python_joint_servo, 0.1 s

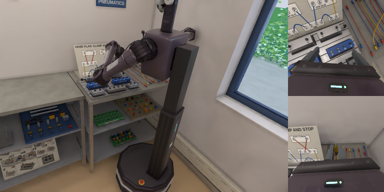R joints 20 93 -29 126 -32 -45 -61, 548 -402 1127, 83 -26 -50, -30 -95 0, 13. L joints 43 18 -51 107 -79 -49 93, 462 -73 1013, 37 -44 -82, -76 -65 0, 110. Torso joints 815. Base. Camera -458 1032 1612, 43 -75 -51, -82 -56 14
right.servo_j([0.345, 1.620, -0.502, 2.198, -0.555, -0.794, -1.065])
right.gripper.move(0.013)
left.servo_j([0.743, 0.306, -0.884, 1.871, -1.372, -0.855, 1.631])
left.gripper.move(0.110)
torso.move(0.815)
base.move(0.000, 0.000, 0.000)

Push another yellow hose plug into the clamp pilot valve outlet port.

right.servo_j([0.386, 1.679, -0.472, 2.234, -0.635, -0.748, -0.979])
right.gripper.move(0.000)
